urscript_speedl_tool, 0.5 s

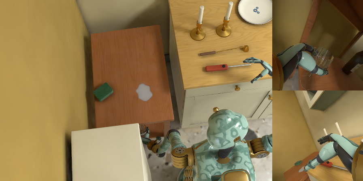R 403 1487 709, -96 17 -24, -29 -37 88, 81, tips 13 -10 103, 18 89 104, 3 90 105. L -141 2052 610, -10 32 94, 99 0 11, 63, tips 12 -4 105, 18 -78 106, 4 -80 106. Camera 2499, -8 92 39, 100 8 0

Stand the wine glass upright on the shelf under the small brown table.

speedl(in_tool([0.000, 0.000, 0.001, 0.00, 0.00, 0.00]), a=5) # right
rq_move(0) # right
set_thumb([0.000, 0.000, 0.000]) # right
set_index([0.000, 0.000, 0.000]) # right
set_middle([0.000, 0.000, 0.000]) # right
speedl(in_tool([-0.028, -0.032, 0.076, -0.14, 0.01, 0.04]), a=5) # left
rq_move(103) # left
set_thumb([0.000, 0.000, 0.000]) # left
set_index([0.000, 0.000, 0.000]) # left
set_middle([0.000, 0.000, 0.000]) # left
